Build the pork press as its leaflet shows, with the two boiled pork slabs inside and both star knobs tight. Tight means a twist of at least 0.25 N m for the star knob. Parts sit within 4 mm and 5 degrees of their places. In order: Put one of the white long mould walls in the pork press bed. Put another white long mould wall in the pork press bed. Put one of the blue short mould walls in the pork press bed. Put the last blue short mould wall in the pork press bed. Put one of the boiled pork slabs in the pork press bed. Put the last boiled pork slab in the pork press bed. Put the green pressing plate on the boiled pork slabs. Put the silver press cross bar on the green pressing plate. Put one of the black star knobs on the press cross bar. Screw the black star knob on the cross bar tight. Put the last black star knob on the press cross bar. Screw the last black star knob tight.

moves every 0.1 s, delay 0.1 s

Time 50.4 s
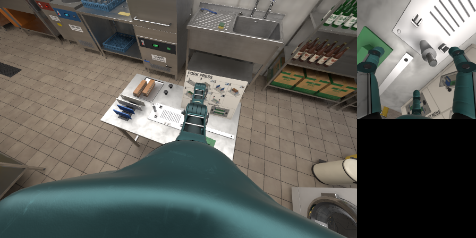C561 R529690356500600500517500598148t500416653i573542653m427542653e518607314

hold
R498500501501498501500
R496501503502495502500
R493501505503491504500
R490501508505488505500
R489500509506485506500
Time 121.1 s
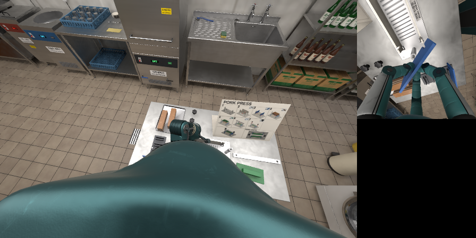C561 R519667308500600500408500462000t500487653i505503651m495503650e502645245

R522504500500517500500
R516508500500517500500
R512511501500517499500
R506514502500517499500
R502516502500517499500
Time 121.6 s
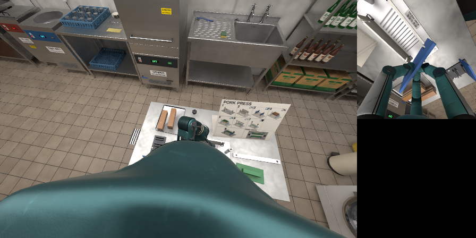C561 R527672308500600500400500491000t500487653i505503651m495503650e502645248

R499518502500517500500
R498519502500516500500
R498516501500513500500
R499512501500510500500
R500506500
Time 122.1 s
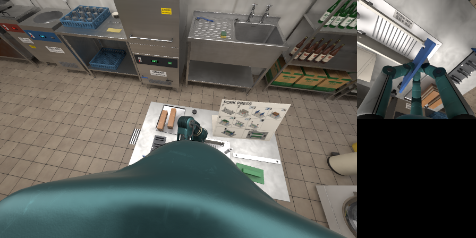C561 R526680309500600500401500516000t500487653i505503651m495503650e502645250

R500502500500502500500
hold
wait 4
R500501500
R500504500
R500506500500499499500
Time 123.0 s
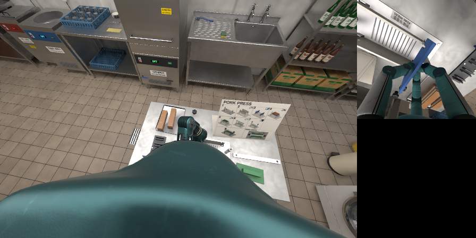C561 R526681309500600500402500518000t500487653i505503651m495503650e502645250

R500506500
R500506499
R499506499500500499500
R499506500
R499505500
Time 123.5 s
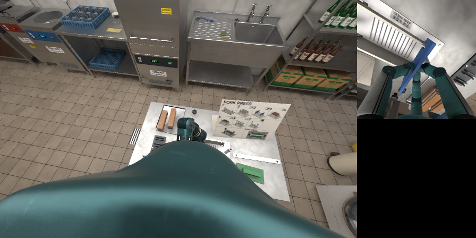C561 R526684309502600500402502517000t500487653i505503651m495503650e502645248

R500505500
R500506500
R500506500
R499505500
R499505501
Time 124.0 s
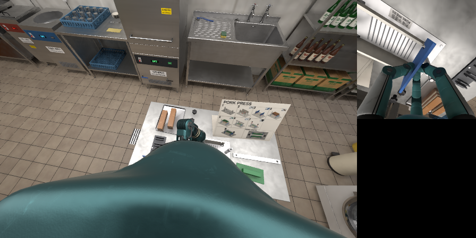C561 R526687309502600500402502517000t500487653i505503651m495503650e502645248

R500506501
R500506500
R500504500
R499503500
R500502500
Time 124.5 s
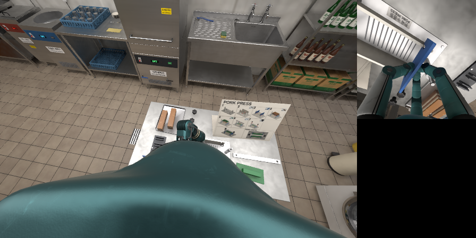C561 R526690309502600500402502517000t500487653i505503651m495503650e502645247

R500503500
R500503500
R500503500
R500502500
R500502500
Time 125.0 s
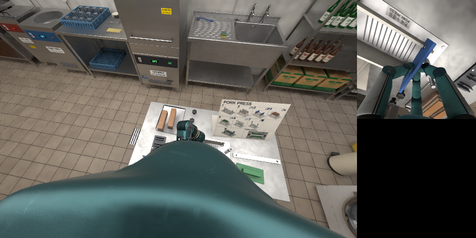C561 R526691309502600500402502517000t500487653i505503651m495503650e502645247

R500503500
R500503500
R500503500
R500502500
R500502500
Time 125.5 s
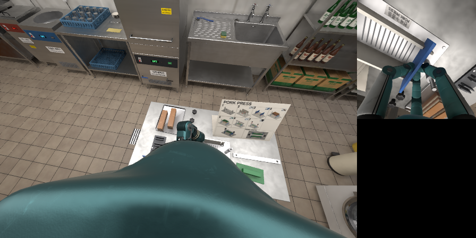C561 R526693309502600500402502517000t500487653i505503651m495503650e502645247

R501502500
R501503500
R500503500
R499503500
R500503500
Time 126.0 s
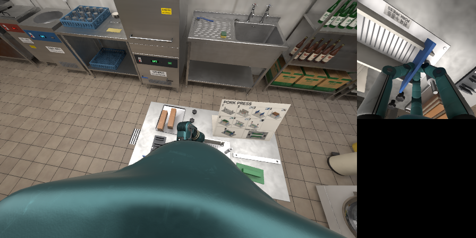C561 R526694309502600500402502517000t500487653i505503651m495503650e502645247

R500503500
R500503500
R500503500
R500503500
R500502500
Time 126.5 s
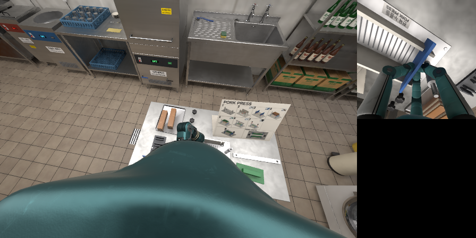C561 R526696309502600500402502517000t500487653i505503651m495503650e502645246

R500502500
R500503500
R500504500
R500503500
R500503500
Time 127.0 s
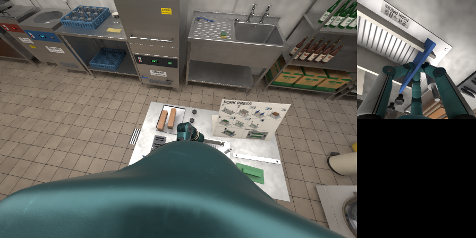C561 R526698309502600500402502517000t500487653i505503651m495503650e502645246

hold
R500502500
R500503500
R500503500
R500502500
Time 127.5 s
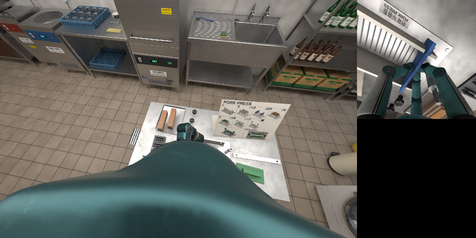C561 R526699309502600500402502517000t500487653i505503651m495503650e502645246

R500502500
R501503500
R501504500
R501505500
R501500501
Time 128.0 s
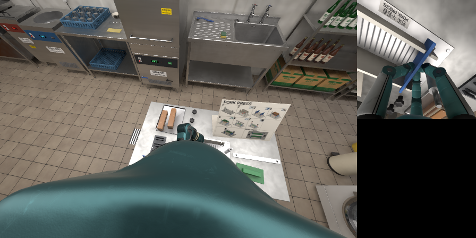C561 R526699309502600501402502517000t500487653i505503651m495503650e502645247

hold
hold
R500500500
hold
hold
